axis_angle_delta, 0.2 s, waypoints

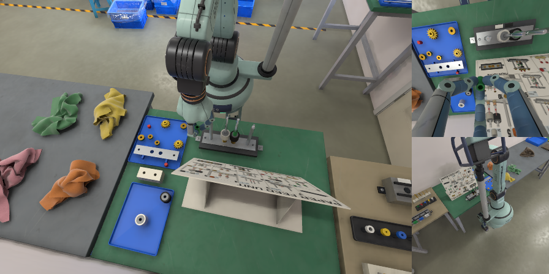R 334 -23 984, 1 -1 -100, 61 80 0, 11, tips 0 -13 146, 12 6 146, -12 6 146. Base. Camera 626 71 1484, -47 -11 -88, -18 98 -3

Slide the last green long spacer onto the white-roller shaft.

position: -5.1 5.7 1.5; rotation: 0.10 0.09 0.99 6.2; gripper: 0.0; thumb: 0.0 0.7 -0.4; index: -1.2 -0.5 -0.6; middle: 0.9 -0.4 -0.5
base: 0.0 0.0 0.0
